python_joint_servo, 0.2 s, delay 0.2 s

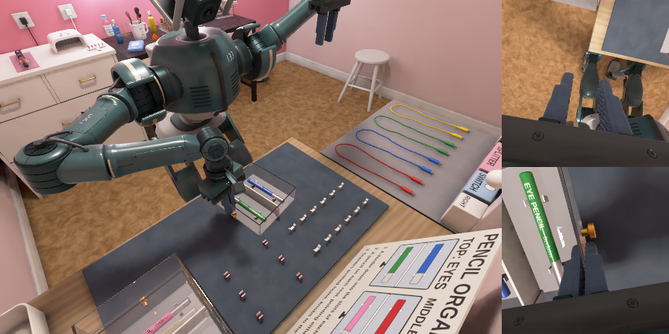R joints 99 52 -101 124 -95 80 64, 398 -179 40, 14 2 -99, 14 -99 0, 3. L joints 147 50 -101 102 -46 114 -122, 323 235 355, 0 0 -100, 0 -100 0, 28. Torso joints 255. Base. Camera 761 -393 599, -56 45 -70, 65 76 -3
right.servo_j([1.730, 0.899, -1.767, 2.161, -1.656, 1.394, 1.125])
right.gripper.move(0.003)
left.servo_j([2.564, 0.878, -1.755, 1.778, -0.799, 1.994, -2.127])
left.gripper.move(0.028)
torso.move(0.255)
base.move(0.000, 0.000, 0.000)

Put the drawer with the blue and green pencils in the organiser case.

right.servo_j([1.763, 0.948, -1.744, 2.222, -1.621, 1.432, 1.177])
right.gripper.move(0.000)
